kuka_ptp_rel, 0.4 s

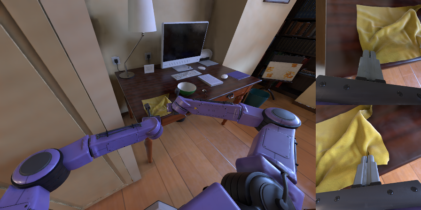R joints 107 78 69 123 27 77 50, 557 -353 32, 68 -20 -71, -27 -96 1, 1. L joints 88 -6 83 84 9 82 62, 548 -202 21, 78 -29 -56, -34 -94 0, 2. Torso joints 539. Camera 126 -38 504, 68 -34 -65, -45 -89 0

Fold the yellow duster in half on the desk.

R: PTP_REL {A1 -0.32, A2 -0.04, A3 -0.21, A4 0.18, A5 -0.31, A6 -0.60, A7 1.03}
R: GRIP(13.4)
L: GRIP(0.0)
